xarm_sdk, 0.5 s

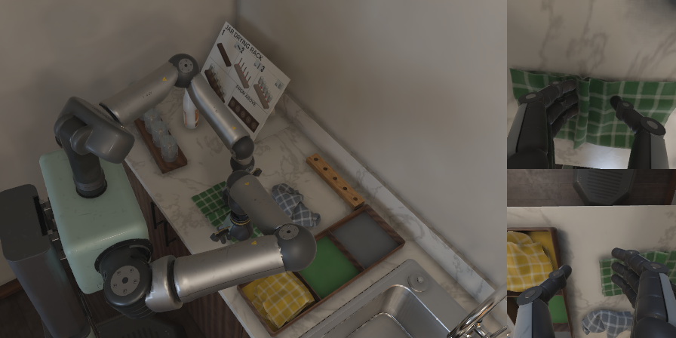R 414 -55 1010, 0 1 -100, -24 97 1, 61, tips 0 -40 145, 23 38 147, 0 39 147, -23 38 147. L 508 135 923, 0 2 -100, 25 -97 -2, 48, tips 0 38 145, 23 -31 146, 0 -28 147, -23 -27 146. Base. Camera 22 -751 2320, 33 55 -76, 90 -44 8
right.set_servo_cartesian([414.0, -55.5, 1009.5, 179.3, 0.0, -166.3])
right.set_gripper_position(411)
right.move_thumb(0.0, -40.1, 145.2)
right.move_index(23.0, 38.5, 146.8)
right.move_middle(0.0, 38.6, 146.7)
right.move_ring(-23.0, 38.5, 146.9)
left.set_servo_cartesian([508.1, 135.3, 923.3, -178.8, -0.1, 14.2])
left.set_gripper_position(327)
left.move_thumb(0.0, 38.1, 144.6)
left.move_index(23.0, -31.3, 146.0)
left.move_middle(0.0, -28.1, 146.5)
left.move_ring(-23.0, -27.3, 146.4)
base.move(0.0, 0.0, 0.0)

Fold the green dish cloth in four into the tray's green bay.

right.set_servo_cartesian([414.3, -55.3, 1009.4, 179.3, 0.0, -166.3])
right.set_gripper_position(414)
right.move_index(23.0, 38.8, 146.9)
right.move_middle(0.0, 38.9, 146.8)
right.move_ring(-23.0, 38.8, 146.9)
left.set_servo_cartesian([507.2, 136.0, 919.0, -178.6, 0.2, 14.2])
left.set_gripper_position(163)
left.move_thumb(0.0, 31.8, 144.6)
left.move_index(23.0, -24.4, 146.4)
left.move_middle(0.0, -19.7, 146.5)
left.move_ring(-23.0, -18.6, 146.4)
base.move(0.0, -0.2, 0.0)
